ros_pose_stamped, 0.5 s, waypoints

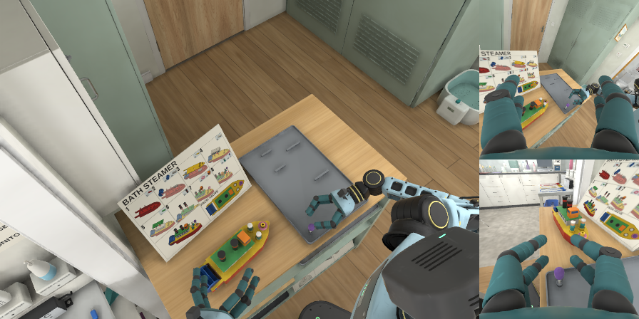R 297 -271 138, 59 74 -31, 78 -62 0, 33, tips 19 -25 131, 19 24 131, -19 25 131, -19 -25 131. L 415 73 423, 25 -95 -18, -87 -30 38, 112, tips 19 66 131, 19 -66 131, -19 -66 131, -19 66 131. Base. Camera 254 215 1241, 28 -45 -85, -89 -45 -6
right_pose: {position: {x: 0.2965, y: -0.2706, z: 0.1382}, orientation: {x: -0.729, y: -0.353, z: -0.529, w: 0.254}}
right_gripper: {position: 0.0333}
right_thumb: {thumb_x: 0.0186, thumb_y: -0.0251, thumb_z: 0.1311}
right_index: {index_x: 0.0186, index_y: 0.0245, index_z: 0.1314}
right_middle: {middle_x: -0.0186, middle_y: 0.0252, middle_z: 0.1311}
right_ring: {ring_x: -0.0186, ring_y: -0.0248, ring_z: 0.1310}
left_pose: {position: {x: 0.4151, y: 0.0728, z: 0.4230}, orientation: {x: 0.689, y: -0.340, z: 0.420, w: 0.483}}
left_gripper: {position: 0.1117}
left_thumb: {thumb_x: 0.0186, thumb_y: 0.0661, thumb_z: 0.1310}
left_index: {index_x: 0.0186, index_y: -0.0662, index_z: 0.1310}
left_middle: {middle_x: -0.0186, middle_y: -0.0662, middle_z: 0.1310}
left_ring: {ring_x: -0.0186, ring_y: 0.0662, ring_z: 0.1310}
base: {forward: 0.0000, left: 0.0000, turn_left: 0.000}

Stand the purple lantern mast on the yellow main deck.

right_pose: {position: {x: 0.2971, y: -0.2685, z: 0.0817}, orientation: {x: -0.729, y: -0.353, z: -0.528, w: 0.255}}
right_gripper: {position: 0.0337}
right_index: {index_x: 0.0186, index_y: 0.0249, index_z: 0.1315}
right_middle: {middle_x: -0.0186, middle_y: 0.0252, middle_z: 0.1313}
right_ring: {ring_x: -0.0186, ring_y: -0.0254, ring_z: 0.1308}
left_pose: {position: {x: 0.4150, y: 0.0729, z: 0.4230}, orientation: {x: 0.689, y: -0.340, z: 0.420, w: 0.483}}
base: {forward: -0.0001, left: 0.0002, turn_left: 0.000}
